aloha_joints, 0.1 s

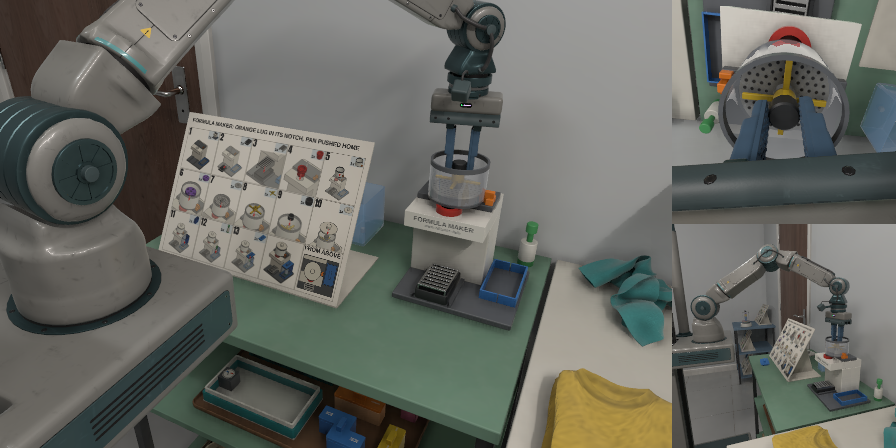R joints 8 51 -35 77 30 62 121, 599 -292 242, 0 0 -100, -20 98 0, 25. Torso joints 614. Base. Camera -264 -489 582, 79 40 -47, 45 -89 0
[0.141, 0.882, -0.611, 1.344, 0.520, 1.079, 2.120, 0.23, 0.614, 0.000, 0.000, 0.000]

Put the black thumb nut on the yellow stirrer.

[0.126, 0.892, -0.636, 1.341, 0.544, 1.087, 2.230, 0.19, 0.614, 0.000, 0.000, 0.000]
